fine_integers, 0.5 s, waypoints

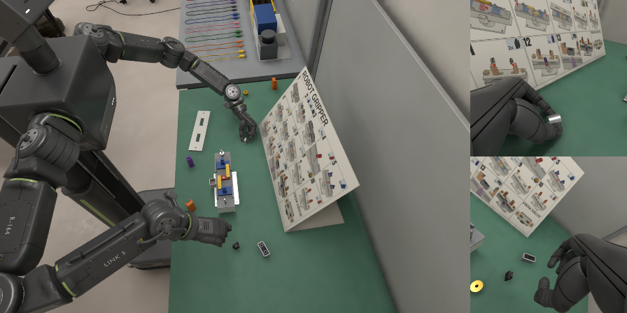R 420 -363 201, 0 0 -100, 100 1 0, 9, tips 15 24 91, 15 54 91, 5 37 62, -8 34 56, -18 33 50. L 543 91 11, -27 -65 -71, -92 38 0, 5, tips 13 -25 105, 13 -50 106, 6 -37 57, -8 -34 51, -18 -33 46. Base. Camera 501 -599 912, -1 56 -83, 99 -8 -7
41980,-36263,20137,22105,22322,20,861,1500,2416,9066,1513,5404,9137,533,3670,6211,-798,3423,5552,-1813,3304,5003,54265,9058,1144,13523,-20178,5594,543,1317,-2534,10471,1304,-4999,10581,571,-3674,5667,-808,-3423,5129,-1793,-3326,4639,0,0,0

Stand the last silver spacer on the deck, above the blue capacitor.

41984,-36250,20139,22096,22314,43,894,1506,2376,9066,1512,5386,9132,533,3643,6198,-798,3424,5564,-1778,3301,4946,54162,8966,2371,13851,-23414,3212,0,1318,-3065,10354,1355,-4421,10368,565,-3667,5646,-808,-3481,5030,-1784,-3374,4583,3,7,0
